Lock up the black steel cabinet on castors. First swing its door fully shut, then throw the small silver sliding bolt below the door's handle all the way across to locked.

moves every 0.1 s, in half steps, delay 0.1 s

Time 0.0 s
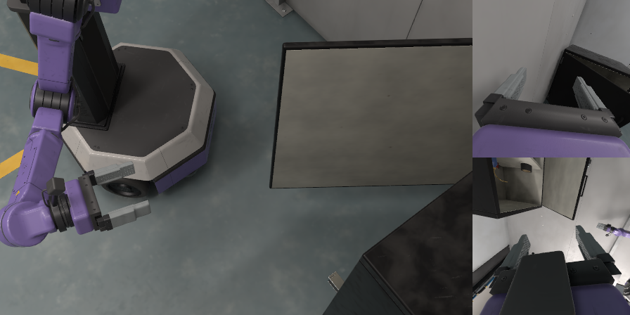C566 R452764351592512537461530587094e398786410 L569725555584507446447491416094e447722621

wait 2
R502498496504504502500
R506496492508510504500
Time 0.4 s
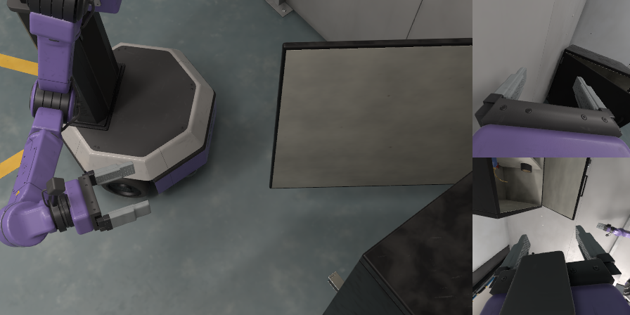C566 R452764351592512537461530587094e398786410 L569725555584507446447491416094e447722621

R511494486516518507500e544512506
R515490481524526509500e566516509
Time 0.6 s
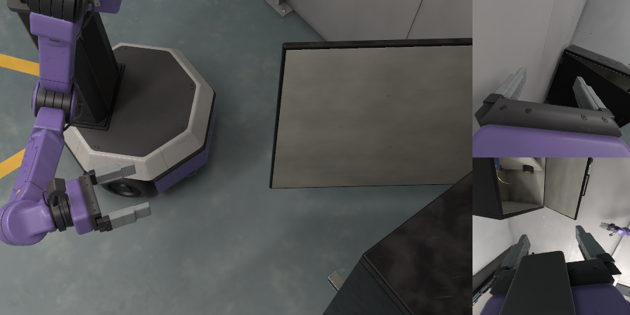C566 R453764351593512534464527590094e399787410 L569725555584507446447491416094e447722621

R517488475532534510500e584516512
R516486469542542508500e597512515
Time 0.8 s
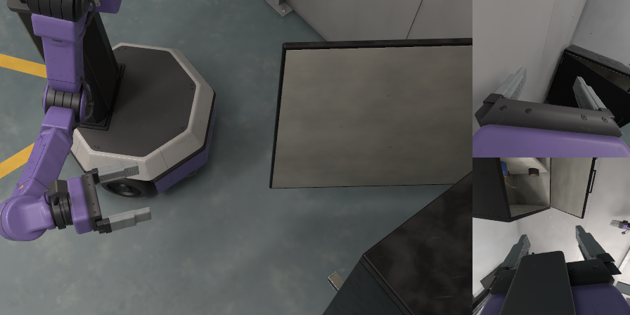C566 R454763349596513526472518594094e405788411 L569725555584507446447491416094e447723621

R514488465554548505500e611508517
R510490462566554501500e623500518
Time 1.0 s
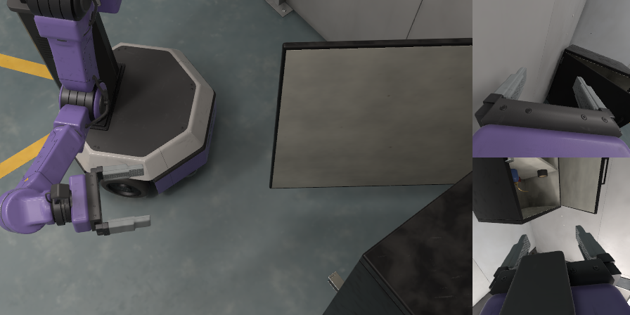C566 R456762346598512515485504599094e413789412 L569725555584507446447491416094e447722621

R506494464576556498500e631488520
R502498468586558492500e635474521
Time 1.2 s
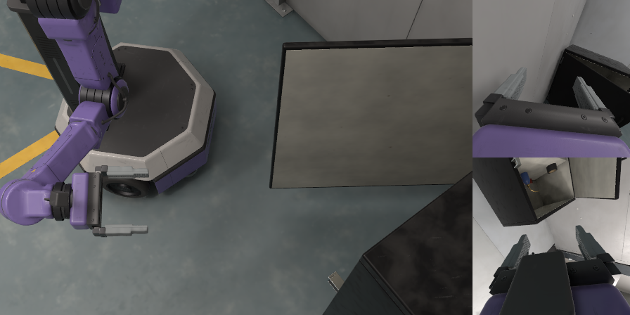C566 R456761342599511500502482598094e424790414 L569725555584507446447491416094e447723621

R499506474597558485500e635462523
R499514484601556479500e631450524
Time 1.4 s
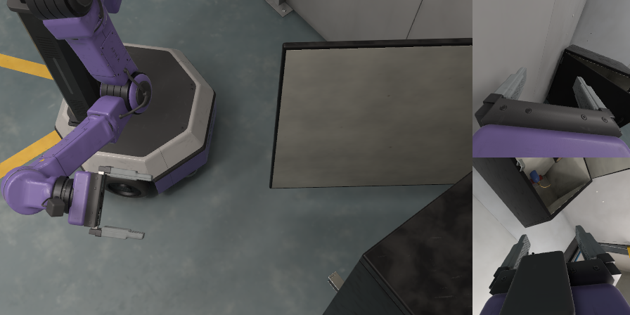C566 R456761339598510484519455587094e436788416 L569725555584507446447491416094e447722621

R500522494603552475500e623440524
R502526504602546471500e611434523
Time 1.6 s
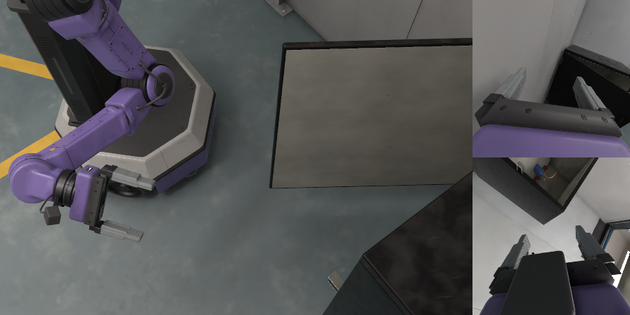C566 R456762338595510470528428564094e449783418 L569725555584507446447491416094e447723621

R505528512598540471500e597432523
R507528518590534470500e581432522
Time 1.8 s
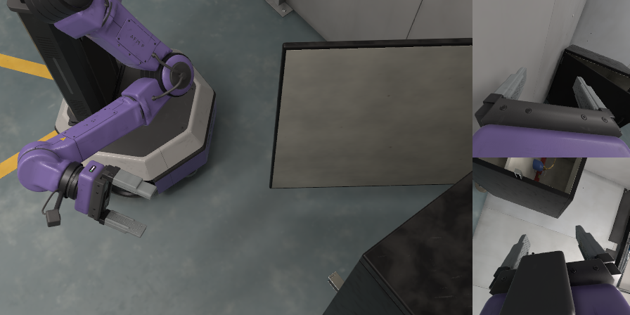C566 R456765338591512460527409533094e460777420 L569725555584507446447491416094e447722621

R511526523577528474500e565438519
R511524525565522477500e549448518
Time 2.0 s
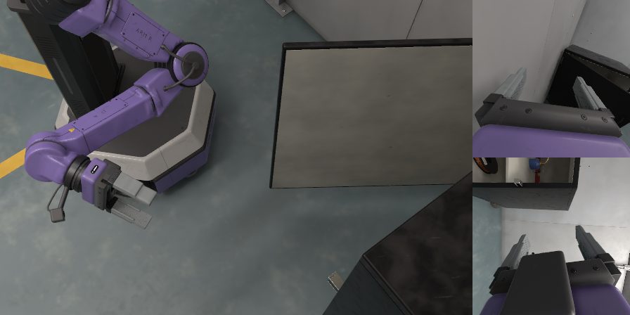C566 R457767340587516454520402503094e468771422 L569725555584507446447491416094e447722621

R509518520549514484500e535460512
R507510514533508490500e522474507
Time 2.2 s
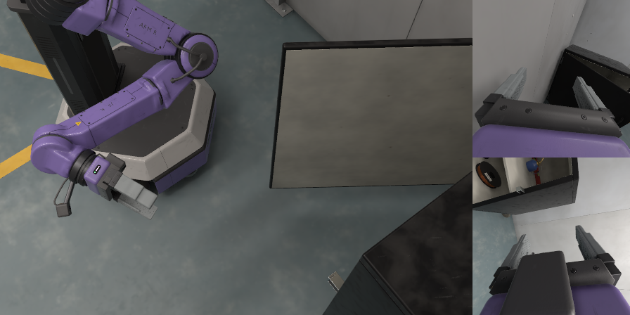C566 R458769343586519452512402482094e473765424 L569725555584507446447491416094e447723621

hold
R502502502
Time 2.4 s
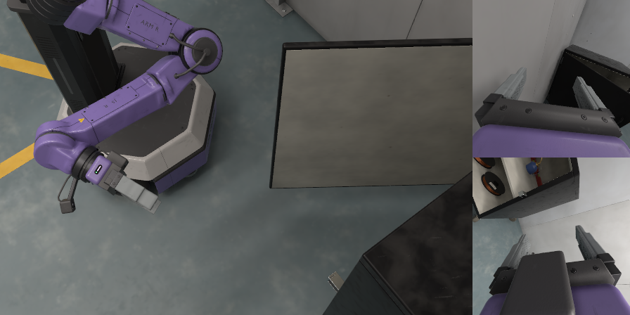C566 R459770344585521452508404473094e476762425 L569725555584507446447491416094e447722621

R500502500500500500500
hold
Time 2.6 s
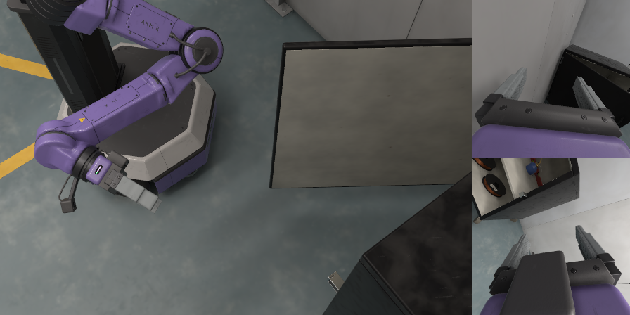C566 R459770344585521452508404472094e476762425 L569725555584507446447491416094e447723621

hold
R510514510506504498460
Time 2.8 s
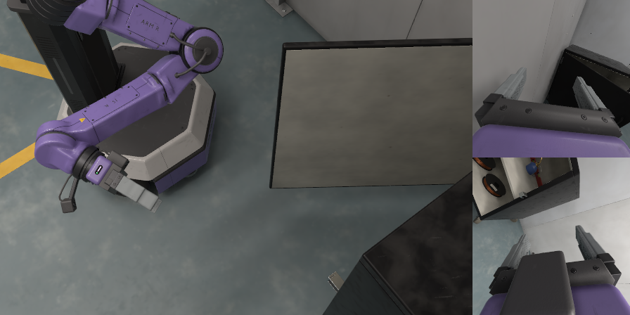C566 R459771344585521452508404472094e476762425 L569725555584507446447491416094e447723621

R523532525512510495460
R542552544521516489460
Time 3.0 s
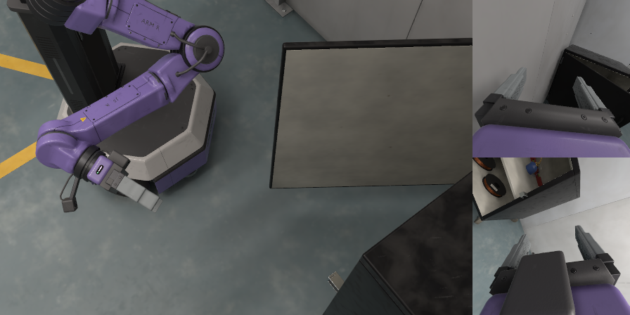C566 R460772345584522451507405470076e477761425 L569725555584507446447491416094e447723621

R553564559525522487460
R561568571531524485460e559340513
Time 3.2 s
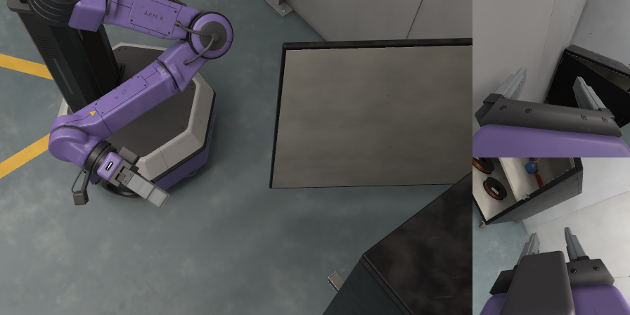C566 R464777349582521447501407464038e482753429 L569725555584507446447491416094e447723621

R564564579533524486477e545326480
R566554587535522486500e526334467
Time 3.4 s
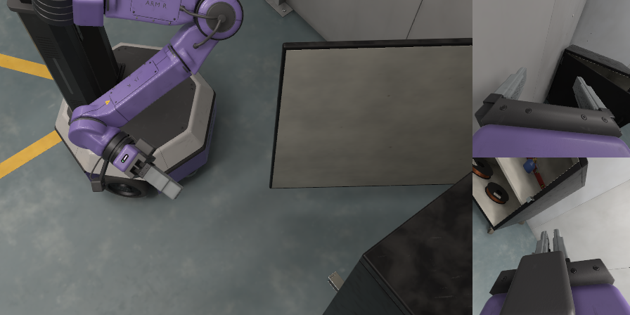C566 R469783356579522443493411456000e487740431 L569725555584507446447491416094e447723621

R568546593535520488500e507356472
R565536599535520488500e495376474
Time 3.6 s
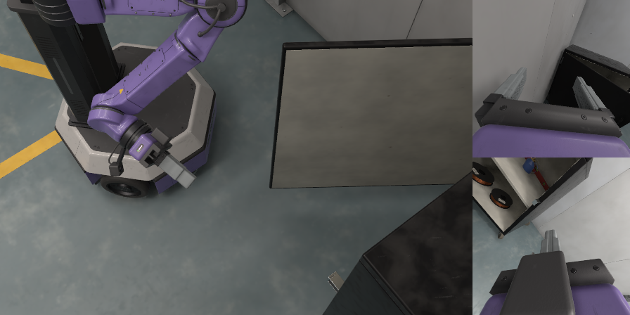C566 R475788364576525439485416447000e490724428 L569725555584507446447491416094e447723621

R565526603535520488500
R563516605537520486500e483404479
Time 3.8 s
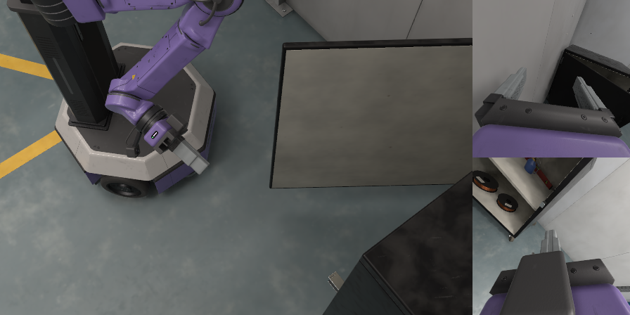C566 R481791373572528437478423440000e490712426 L569725555584507446447491416094e447723621

R559506607537520488500
R555498609537520488500
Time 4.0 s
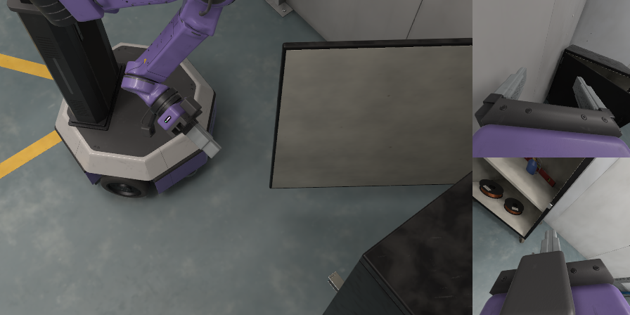C566 R487793383570532436470432433000e489703423 L569725555584507446447491416094e447723621

R553490611537518488500
R551484613537518488500
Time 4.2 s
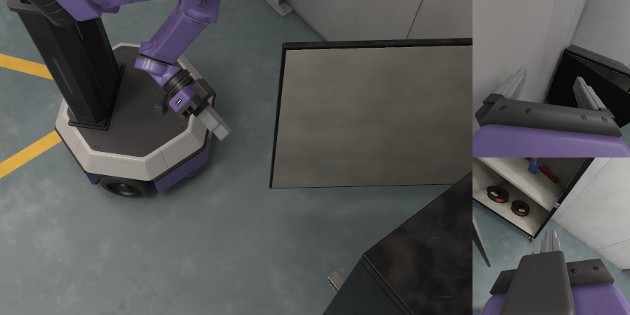C566 R492792393567537435463441428000e486695421 L569725555584507446447491416094e447722621

R549478610539518488500
R549472608539518488500e478468455
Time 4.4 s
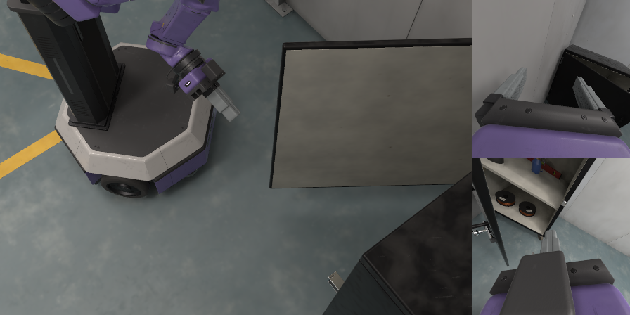C566 R497790404565542436457451424000e484690418 L569725555584507446447491416094e447722621

R551466605539516488500e480478455
R558464595539516488500
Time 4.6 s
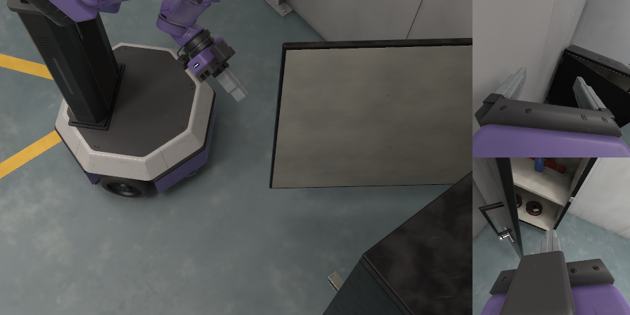C566 R501788414563547438451462422000e482687415 L569725555584507446447491416094e447722621

R568462583541514490500
R583464562541514490500
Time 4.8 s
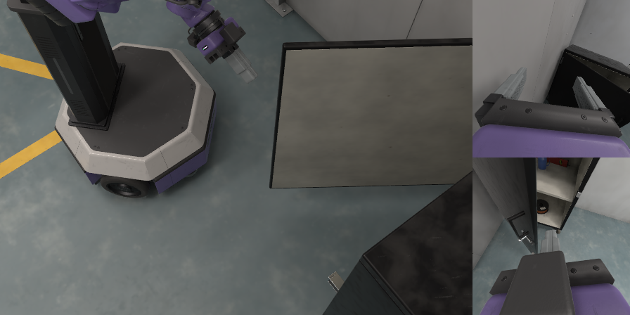C566 R507784423562552441446474420000e480685411 L569725555584507446447491416094e447722621

R592468538539512490500
R589478514532510492500
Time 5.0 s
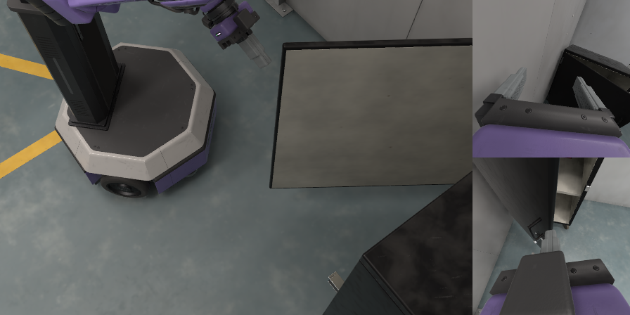C566 R515780429561558446442486420000e478684406 L569725555584507446447491416094e447722621

R574486498526508493500
R546494492
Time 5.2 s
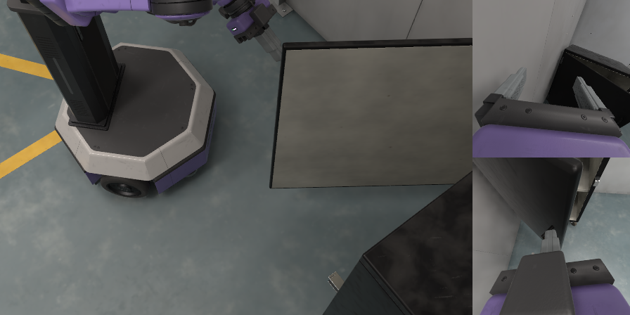C566 R523778430561561450439495421000e477685401 L569725555584507446447491416094e447722621

hold
R502502496502500500500
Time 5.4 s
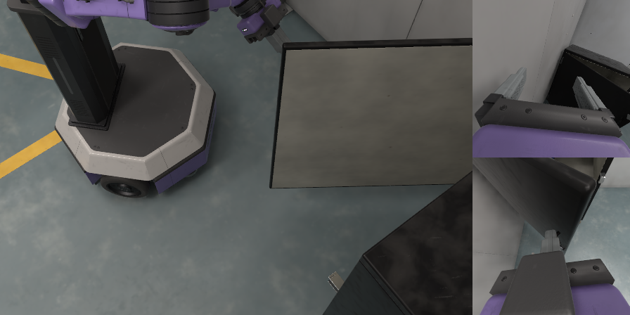C566 R527778430561563452438499422000e475686397 L569725555584508446447491416094e447722621

hold
hold
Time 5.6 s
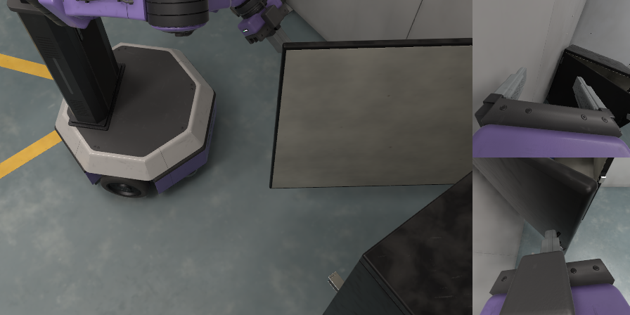C566 R527778429561563452438500421000e475686397 L569725555584507446447491416094e447722621

hold
hold
R499502482
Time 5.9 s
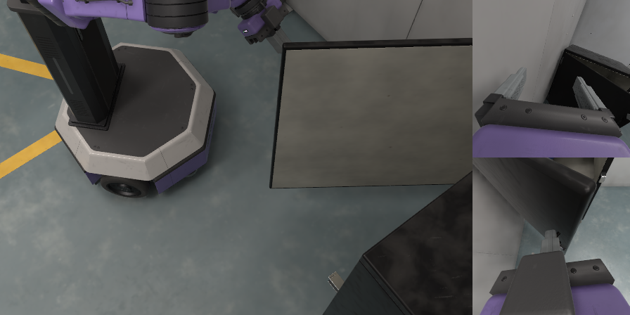C566 R527778429561563452438500421000e475686396 L569725555584507446447491416094e447722621

R500500464500502500500
R501500442500504498500e474502459
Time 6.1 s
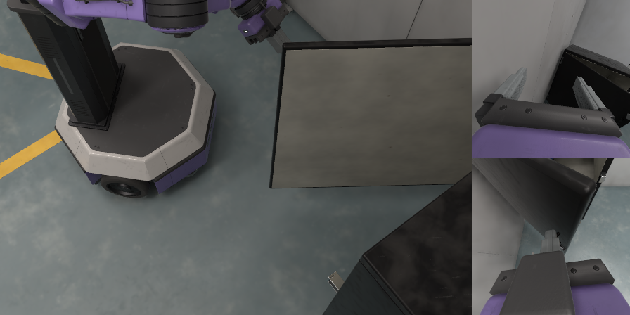C566 R527778429561563452438500421000e475686396 L569725555584507446447491416094e447722621

R501500430500506498500e468504450
R503500406498508498500e457504440
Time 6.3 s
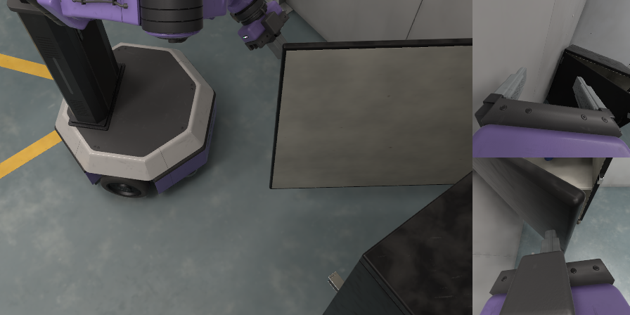C566 R527778424561563452438500422000e473686393 L569725555584507446447491416094e447722621

R507500392498508500500
R510500378498508500500
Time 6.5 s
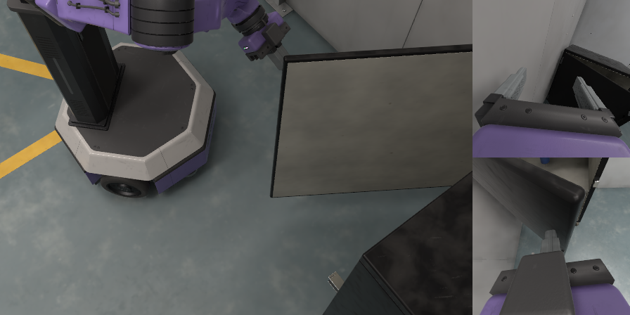C566 R528778416560563450436500423000e469687387 L569725555584507446447491416094e447723621

R514500377500508500500
R518500375500510498500
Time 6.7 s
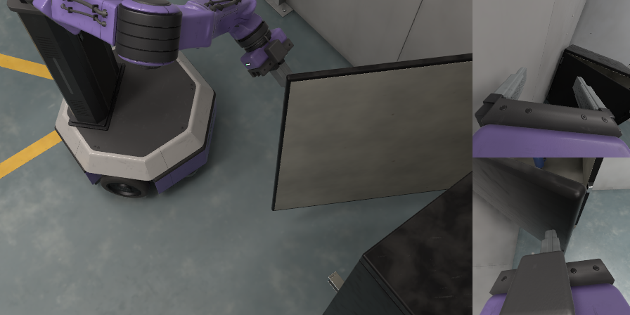C566 R529778405559562448434500425000e464687381 L569725555584507446447491416094e447723621

R524500377498510498500e444518447
R528500377498510500500e452522456
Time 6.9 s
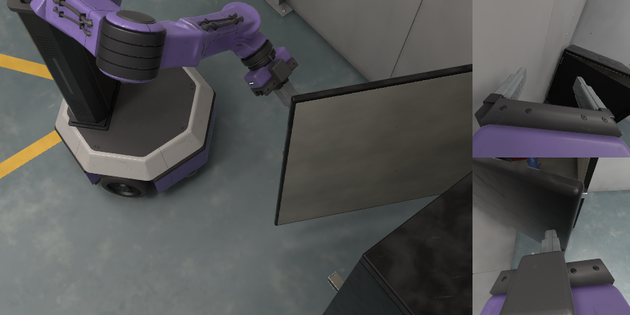C566 R530778394558562447432500426000e458688375 L569725555584507446447491416094e447723621

R530500379498510500500e458524462
R536498380498510500500
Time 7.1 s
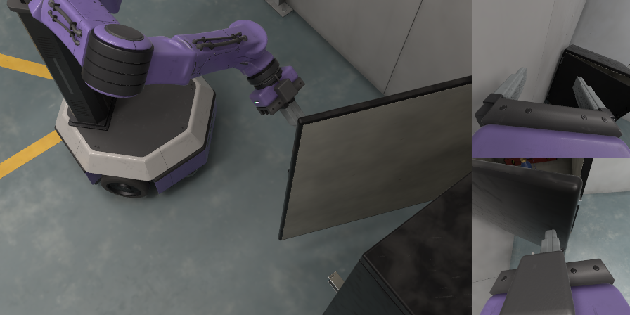C566 R533778383556562445430500429000e453690371 L569725555584507446447491416094e447723621

R540498382498508498500
R544498384498508498500
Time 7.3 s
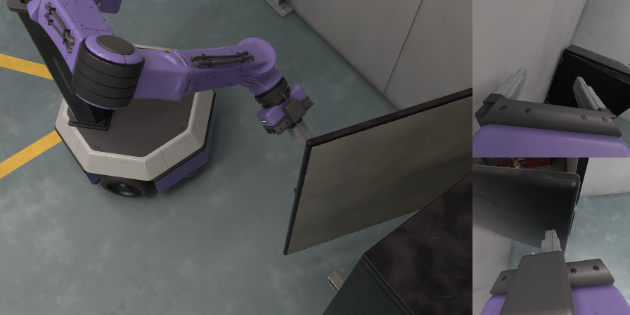C566 R536778371554562443428500431000e450692368 L569725555584507446447491416094e447723621

R545500388500508498500
R549500394500508500500
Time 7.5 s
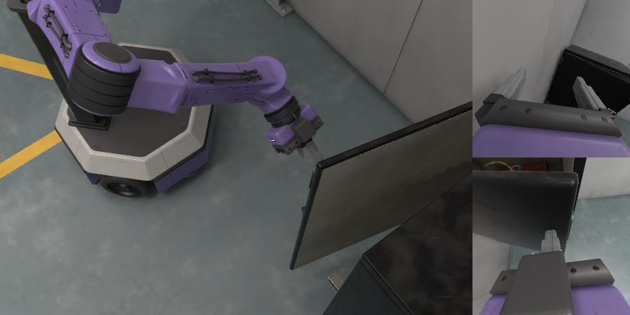C566 R540778360553561441426500433000e448694367 L569725555584507446447491416094e447723621

R549498402500508500500
R546498414498506498500
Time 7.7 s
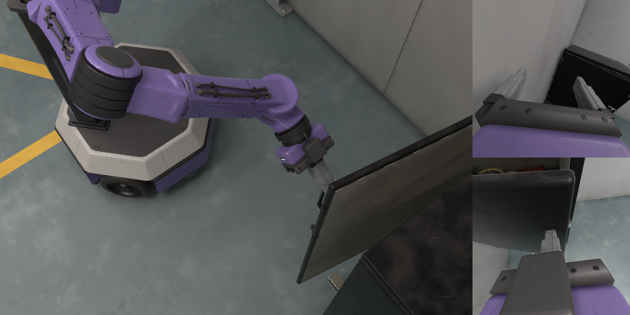C566 R544778350552561440424500435000e449696366 L569725555584507446447491416094e447723621

R544498426498506498500
R539498438
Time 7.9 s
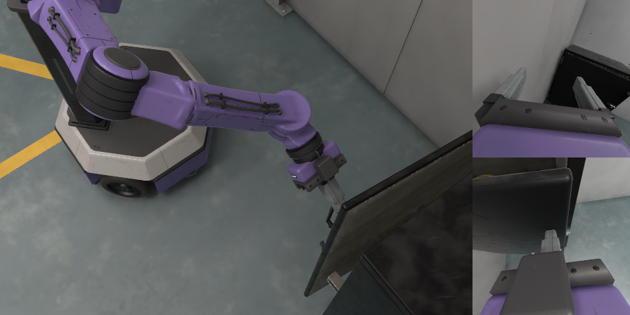C566 R548778342550561439423500437000e452698367 L569725555584508446447491416094e447723621

R537498446500504500500
R532498457
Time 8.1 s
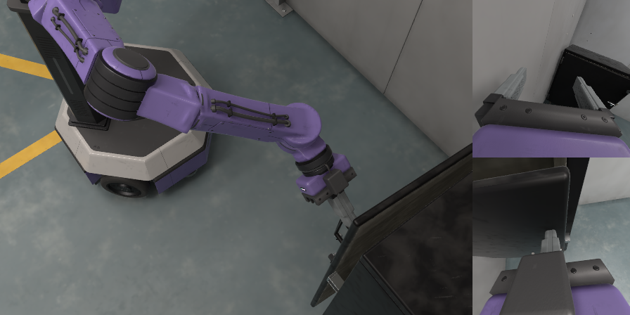C566 R552778335549560437421500438000e454699368 L569725555584508446447491416094e447723621

R528500465500502498500
R523500473500502498500
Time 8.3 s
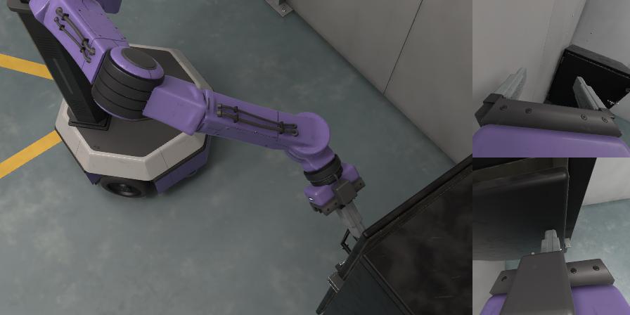C566 R555778330548561437421500439000e457701369 L569725555584508446447491416094e447723621

R517500479
R511498486
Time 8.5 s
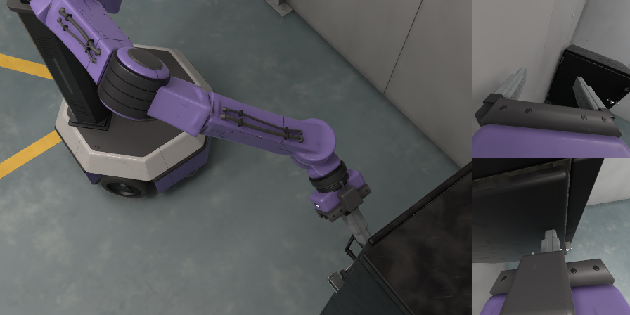C566 R557778328548560437420500440000e458702370 L569725555584508446447491416094e447723621

hold
hold
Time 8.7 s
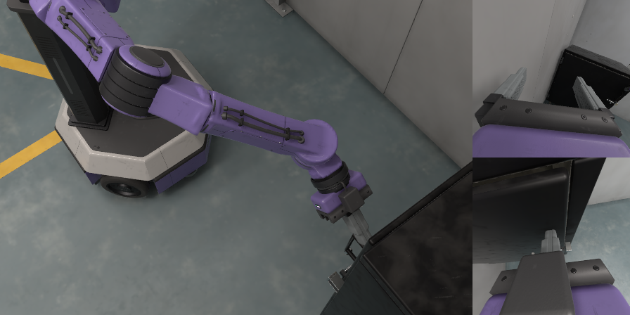C566 R557778328548561437420500440000e459703370 L568725556584507446447491416094e447723621

hold
hold
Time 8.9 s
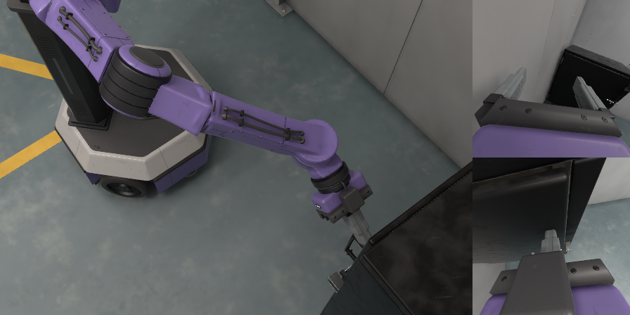C566 R557778328548561437420500440000e459703370 L569724556584507446447491416094e447723621

R496500506e492500494
R481506529498500498540e483492489
R459522560498502498540e475488487
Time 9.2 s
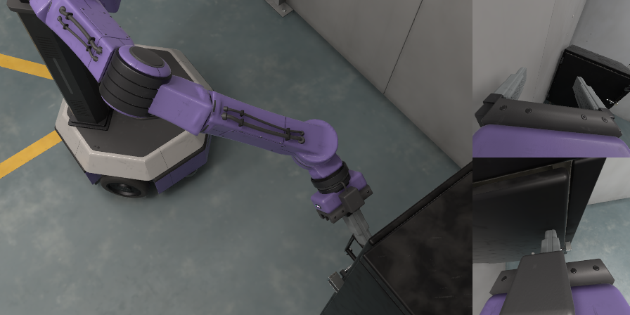C566 R557778328548561437420500440000e459703370 L569725556584507446447491416094e447723621

R446540580498502500529
R454568574
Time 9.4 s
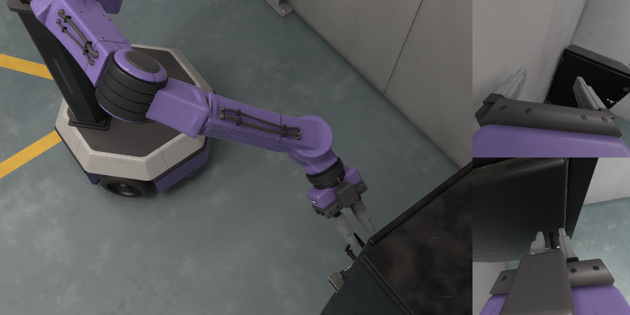C566 R554780332548561437420500440040e456701368 L570725555584508446447491416094e448722621

R471598557 L500500502
R490622534
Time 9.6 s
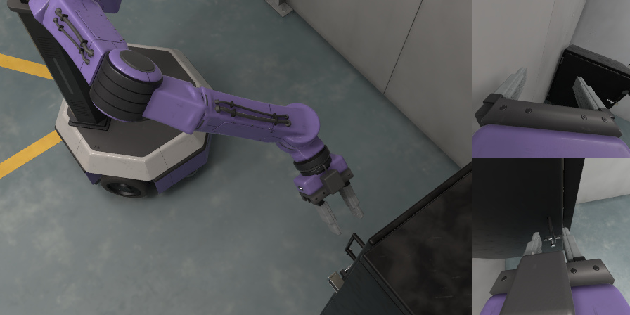C566 R549784340548560436420500440044e456702368 L569724555584507446447491416094e447722621

R505628520
R518624503
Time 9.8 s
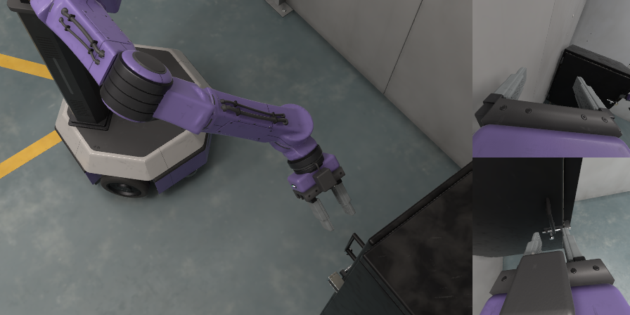C566 R548795343547560436420500440044e460706370 L569725555584507446447491416094e447722621

R527618489
R535606470
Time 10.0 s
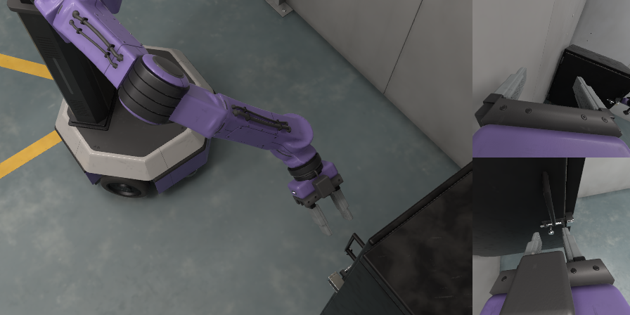C566 R549807344547560436419500441044e466713373 L569725555584508446447491416094e447722621

R540590460
R536564460
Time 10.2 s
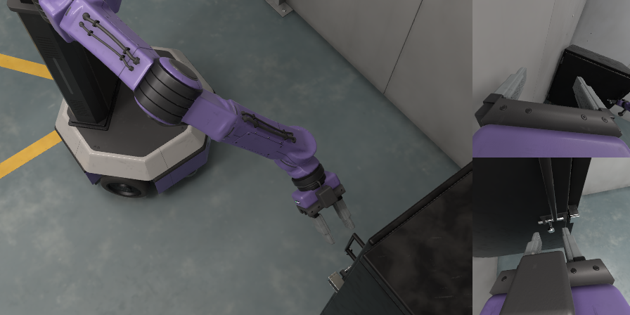C566 R552817342547560435419499441044e470722377 L569725555584508446447491416094e447722621

R526540467500500498500 L498500500
R515518481
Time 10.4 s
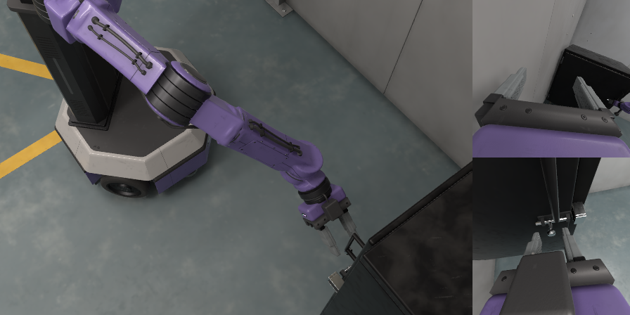C566 R556825338547560436419499441044e472731381 L569725555584508446447491416094e447722621

hold
hold
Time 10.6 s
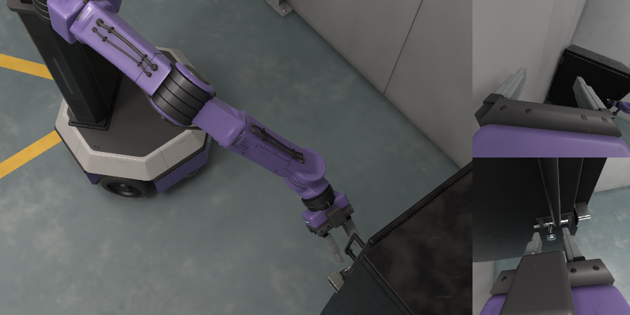C566 R557827335547560435419500441044e473735384 L569725555584508446447491416094e447723621

hold
hold
hold
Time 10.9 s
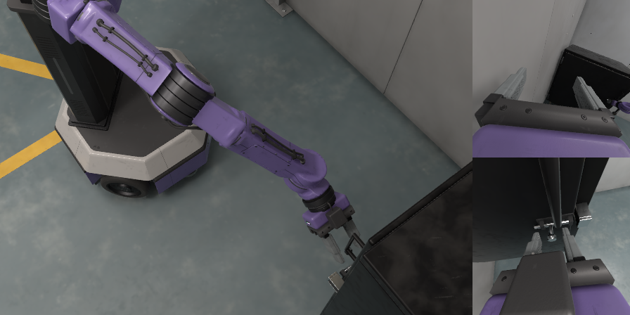C566 R558827335547560435419500441044e473735384 L569725555584507446447491416094e447723621

R500498500500500500467
hold
hold
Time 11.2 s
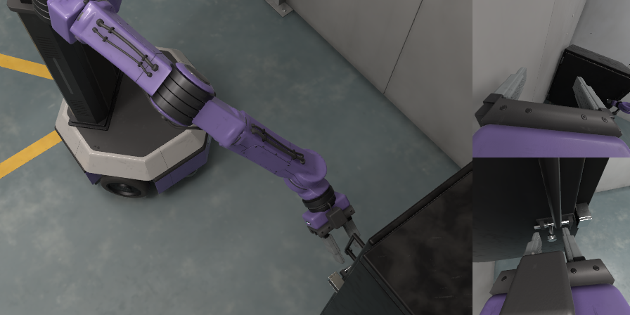C566 R558827335548560435419500441033e473735384 L569725555584507446447491416094e447723621

hold
R498500496
